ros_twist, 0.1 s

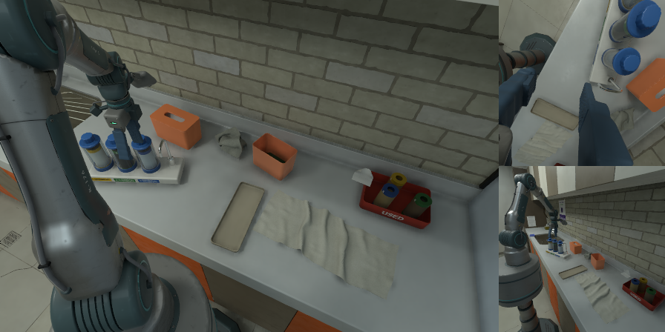R 380 356 309, 1 1 -100, 90 43 1, 68. Base. Camera 49 -263 901, 56 33 -76, 53 -85 1

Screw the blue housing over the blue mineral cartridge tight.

twist: {linear: {x: -0.107, y: -0.149, z: 0.039}, angular: {x: 0.00, y: 0.00, z: 0.00}}
gripper: {position: 0.068}
cmd_vel: {linear: {x: 0.000, y: 0.000}, angular: {z: 0.00}}
